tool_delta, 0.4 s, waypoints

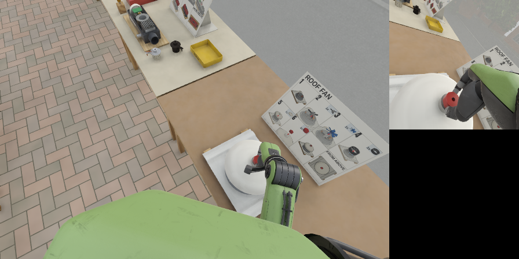R 241 680 221, 0 100 0, 28 0 96, 16, tips 15 26 124, 15 71 125, 6 44 65, -10 41 57. Base. Camera 878, 0 89 46, 100 0 0

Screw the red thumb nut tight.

R500500501499500502505t500495500i501505500m500501501r500500501 B500500500
